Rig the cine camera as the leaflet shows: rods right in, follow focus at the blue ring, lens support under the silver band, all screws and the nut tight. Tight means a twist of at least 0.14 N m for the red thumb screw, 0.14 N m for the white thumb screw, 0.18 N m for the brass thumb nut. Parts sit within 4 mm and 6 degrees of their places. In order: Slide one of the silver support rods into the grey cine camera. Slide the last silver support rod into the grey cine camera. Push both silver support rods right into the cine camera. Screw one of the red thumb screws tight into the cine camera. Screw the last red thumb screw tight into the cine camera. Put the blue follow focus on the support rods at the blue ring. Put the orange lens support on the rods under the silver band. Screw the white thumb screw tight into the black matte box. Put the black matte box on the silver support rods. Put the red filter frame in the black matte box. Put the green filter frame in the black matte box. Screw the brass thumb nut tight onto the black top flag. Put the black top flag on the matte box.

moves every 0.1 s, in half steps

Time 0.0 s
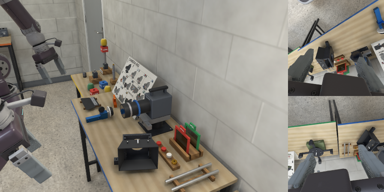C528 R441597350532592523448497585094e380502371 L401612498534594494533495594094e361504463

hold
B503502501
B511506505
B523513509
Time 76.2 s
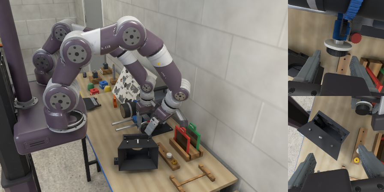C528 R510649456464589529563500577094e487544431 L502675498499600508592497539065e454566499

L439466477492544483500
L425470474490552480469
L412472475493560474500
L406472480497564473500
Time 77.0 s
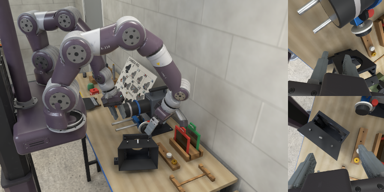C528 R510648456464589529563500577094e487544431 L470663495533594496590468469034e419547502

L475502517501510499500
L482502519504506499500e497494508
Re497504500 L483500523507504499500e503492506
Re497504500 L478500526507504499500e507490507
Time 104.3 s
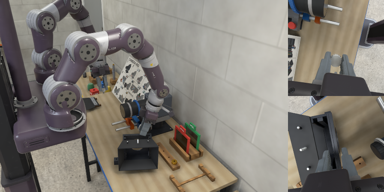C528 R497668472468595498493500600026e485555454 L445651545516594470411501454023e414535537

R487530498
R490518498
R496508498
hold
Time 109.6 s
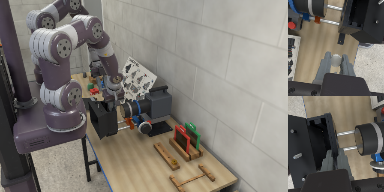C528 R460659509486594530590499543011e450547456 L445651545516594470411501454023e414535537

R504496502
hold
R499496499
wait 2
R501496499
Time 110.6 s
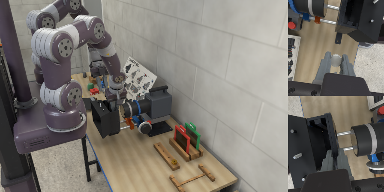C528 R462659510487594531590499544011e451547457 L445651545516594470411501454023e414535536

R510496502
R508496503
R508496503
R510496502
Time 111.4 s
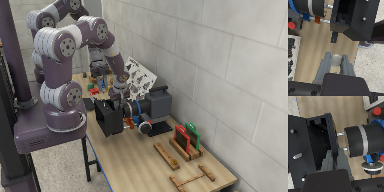C528 R466659512487594531590499543011e453548458 L445651545516594470411501454023e414535537

hold
R501496499
R506496500
R508496503
R510494505
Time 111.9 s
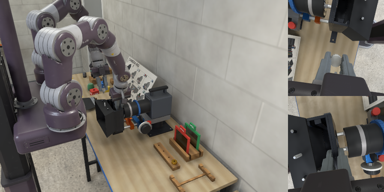C528 R467659512486594531590499543011e454549459 L445651545516594470411501454023e414535537

R510494505
R510496502
R508496500
R507494502
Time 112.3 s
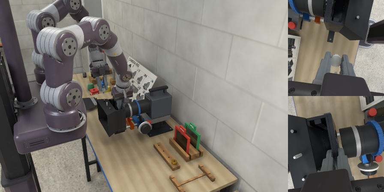C528 R469659514486594531590499543011e455549460 L445651545516594470411501454023e414535537

R508494503
R510496505
R511496503
R510494502503502500500
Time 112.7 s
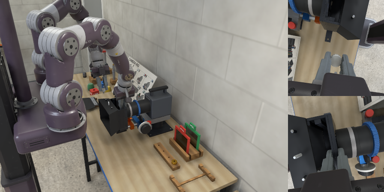C528 R472659515486594531590499544011e456550461 L445651545516594470411501454023e414535536

R510494502
R508496503e507500507
R507496502e507500507
hold
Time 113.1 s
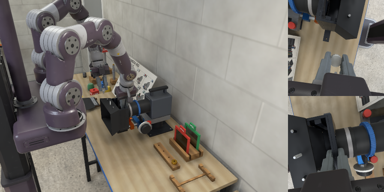C528 R473659515486594531590500543011e458550462 L445650545516594470411501454023e414535537

hold
R500496497501500499500
hold
hold
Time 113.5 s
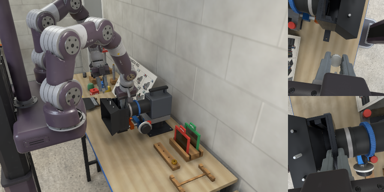C528 R473659515486594531590500543011e458550461 L445651545516594470411501454023e414535537

hold
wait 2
R501494499503500497500 L506510495
L515524492
L525544488
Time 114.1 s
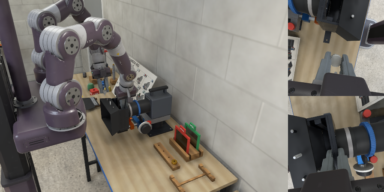C528 R473659515486594531590499543011e458550461 L447655544516594470411500454023e416537538

L533558486
L539572481
L543578479
L536572483
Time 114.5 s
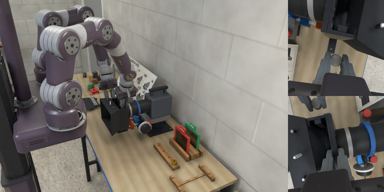C528 R473659515486594531590499543011e458550461 L455671541515594470411499454023e426550541

L525560488
L515544492
L504530496
L500516497
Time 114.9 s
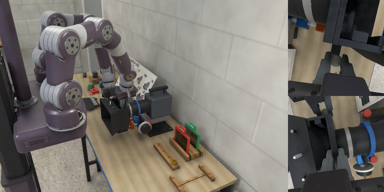C528 R473659515486594531590499543011e458550461 L458680539516594470411500454023e431559542

hold
L500498497501500501500
hold
hold
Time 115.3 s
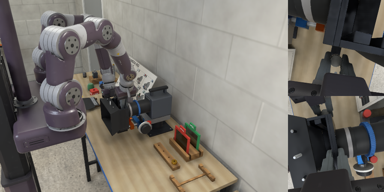C528 R473659515486594531590499543011e458550461 L458680539515594471411500454023e431560542

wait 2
L500498497
L500500497
L500504497
L500504497
L500504497
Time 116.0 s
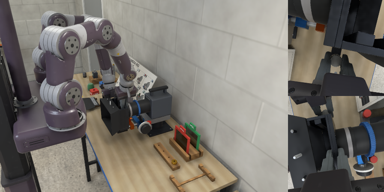C528 R473659515486594531590499543011e458550461 L458681539515594471411500454023e432561542

L499508499
L499510499
L499510499
L499508499
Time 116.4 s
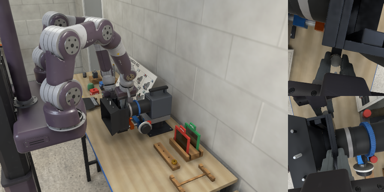C528 R473659515486594531590499543011e458550461 L458684539515594470411500454023e432563543

L500504497
L500500497
hold
hold
L499498499501500501515
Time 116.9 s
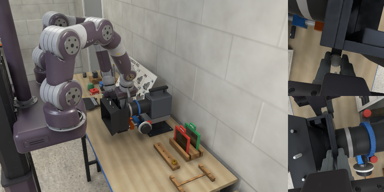C528 R473659515486594531590499543011e458550461 L458684539515594470411500454023e432563543

L499498499501500501503
L497500497
L493500493
L495500488
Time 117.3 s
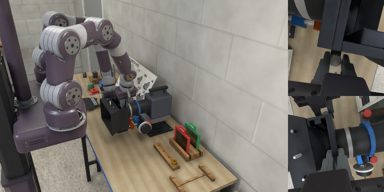C528 R473659515486594531590499544011e458550461 L458684539515595471411500454026e432563543

L502500479
L510500478500500500500
R501494499 L515498487
L511498503
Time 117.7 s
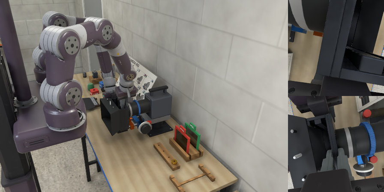C528 R473659515486594531590499543011e458550461 L460685537515595471411500454026e434563541

L501498518
L493498528
L489498532
L488498525
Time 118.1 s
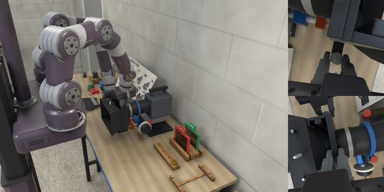C528 R473659515486594532591499543011e457550461 L458685541515594470411499454027e432564544

L485498508
L488498492
L498498477
L507498469
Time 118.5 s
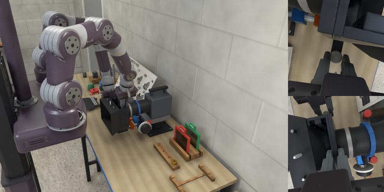C528 R473659515486594531590499544011e458550461 L457685540515595471411500454027e431563544

L510498466
L513498472
L516498488
L511500506
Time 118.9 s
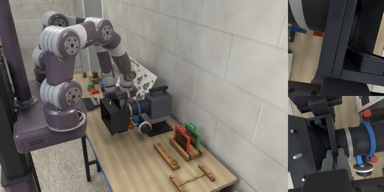C528 R473659515486594531590499543011e458550461 L460685537515595471411500454027e433564540

L501498518
L492498527
L489498532
L488498525
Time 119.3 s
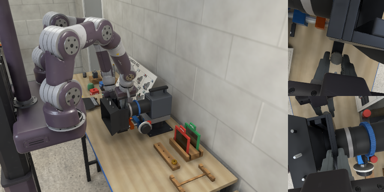C528 R473659515486594532590499543011e457550461 L458685541515594470411499454027e432564544

L485498508
L488498492
L500498479
L507498469e512498486
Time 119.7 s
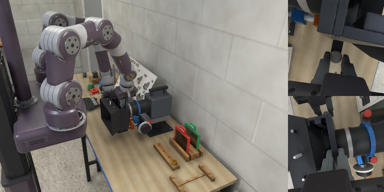C528 R473659515486594531590499544011e458550461 L457685540515595471411500454027e431564543

L510498466e515500484
L511498474e512502486
L515498489e513504496
L513498505e510504508
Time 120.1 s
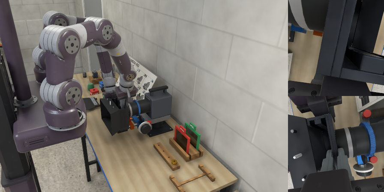C528 R473659515486594532590499543011e458550461 L460685537515595471411500454027e434564541

L501498518e501502516
L493498528
L490498531
L488498525
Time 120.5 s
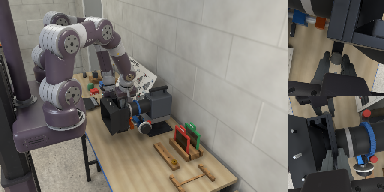C528 R473659515486594532591499543011e458550461 L458685541515594470411499454027e433564544

L484498509
L488498492
L498500477
L507498469
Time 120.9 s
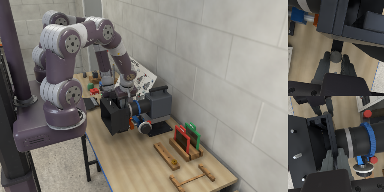C528 R473659516485594531590500544011e458550462 L457685541515595471411500454026e432564544

L510498466
L513498472
L516498488
L513500505
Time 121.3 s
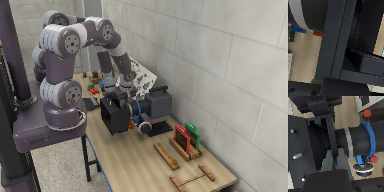C528 R473659515486594531590499543011e458549461 L460685537515595471411500454026e434564541

L501498518
L493498528
L490498534
L488498525
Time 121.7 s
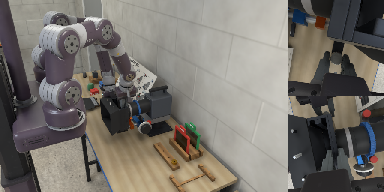C528 R473659515486594532591499543011e458550461 L458685542515594470411499454027e433564544

L484498509
L488498492
L498500477
L507498469
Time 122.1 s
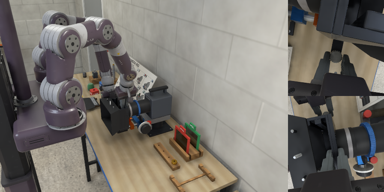C528 R473659516485594531590499544011e458550462 L457685540515595471411500454027e431564544

L510498466
L513498472
L516498488
L513498505
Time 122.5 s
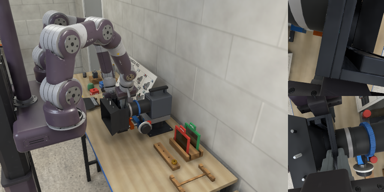C528 R473659515486594532590499543011e458549461 L460685537515595471411500454027e434564541

L501498518
L493498528
L489498532
L488498525
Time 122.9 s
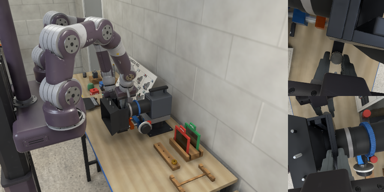C528 R473659515486594532590499543011e458550461 L458685542515594470411499454027e432564544

L485498508
L488498492
L498498477
L507498469
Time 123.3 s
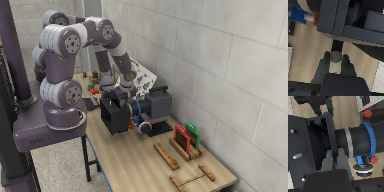C528 R473659516485594531590500544011e458550461 L457685541515595471411500454027e431564544

L510498466
L513498472
L516500488
L513500505
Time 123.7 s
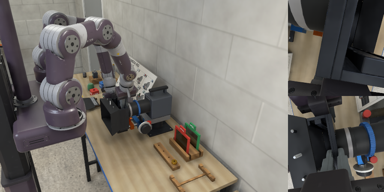C528 R473659515486594532590499543011e458549461 L460685537515595471411500454027e434564541

L501498518
L493498528
L489498532
L488498525
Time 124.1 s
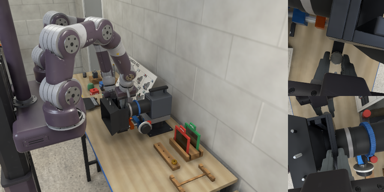C528 R473659515486594532590499543011e458550461 L458685542515594470411499454027e432565544

L484498509
L488498492
L498498477
L507498469
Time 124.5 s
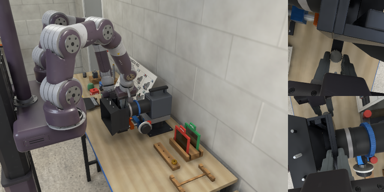C528 R473659516485594531590499544011e458549461 L457685540515595471411500454027e431564544

L509498465
L513498472
L516498485
L514498498
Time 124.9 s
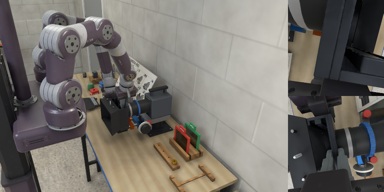C528 R473659515486594532590499543011e458549461 L460685537515595471411500454026e433564540

L510498502
hold
hold
L498498513
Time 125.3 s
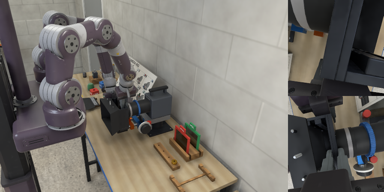C528 R473659515486594532590499543011e458549461 L460685537514594471411499454027e434564541

L493498525
L490498531
L487498531
L484498518
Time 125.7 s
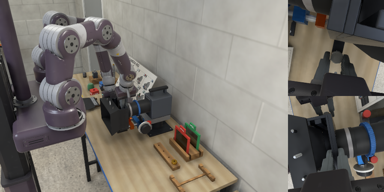C528 R473659516486594532590499543011e458550461 L457685542515594470411500454026e432565544

L484498501
L495498483
L505498473
L508498479
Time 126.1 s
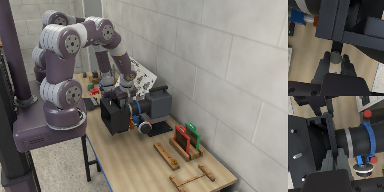C528 R473659516486594531590499544011e458549461 L457685540515595471411500454027e431564543

L506498492
L504498499
hold
hold
hold
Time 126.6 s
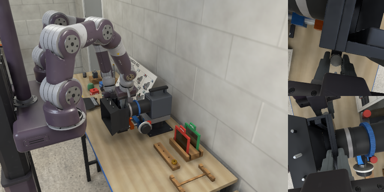C528 R473659516486594531590499543011e458549461 L458685540515595471411500454026e432564543

L500498497500500500486
hold
hold
hold
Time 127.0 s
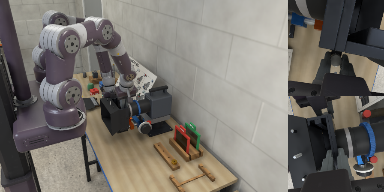C528 R473659516486594531590499543011e458549461 L458685540515595471411500454023e432564543

L499498499500508500500
L499498499500524500500
L499498499500536500500
L499498499500540500500
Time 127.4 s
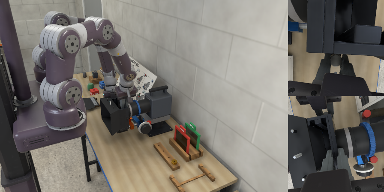C528 R473659516486594532590499543011e458549461 L458685540510595469405500468023e434565543

L499498499500540500500
L499498499500540500500
L499500499499540501500
L499500496499542501500
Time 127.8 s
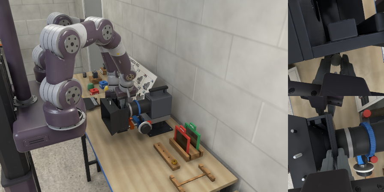C528 R473659516486594532591499542011e458549461 L458685540500594467400499499023e437566544

L499498496500542500500
L499498496500542500500
L499498499500532500500
L499498499
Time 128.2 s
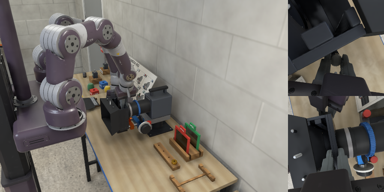C528 R473659516486594532591499542011e458549461 L458685540492594468403499523023e439567543

hold
L500498497500504500500
hold
R500496497501500501500
hold
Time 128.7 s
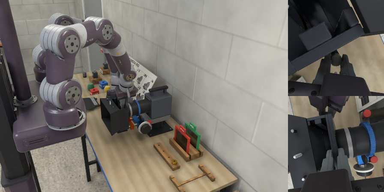C528 R473659516486594532591500542011e458550461 L458685540491594468403499524023e440567542

hold
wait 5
R500498497500500500514 L500498497500502500515
R500498497500500500512 L500498497500502500510
hold
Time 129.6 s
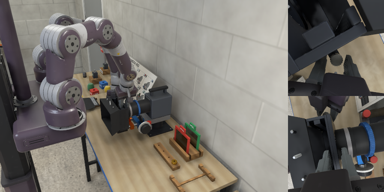C528 R473659516486594531591500542023e458549461 L459685539491594468403499524033e440567542

hold
R497496497 L496494498
R499480496500500497500 L496480498
R505464493500504497500 L497462500500496500500
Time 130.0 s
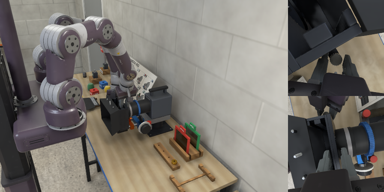C528 R473657515486594531591499542023e457548461 L458684540491594468403499525033e439566542

R521458481499516499500 L493436507500486500500
R538464465496532498500 L485416516500472500500
R556468454494546500500 L481400523500460500500
R570472447494558500534 L477390529500454500540
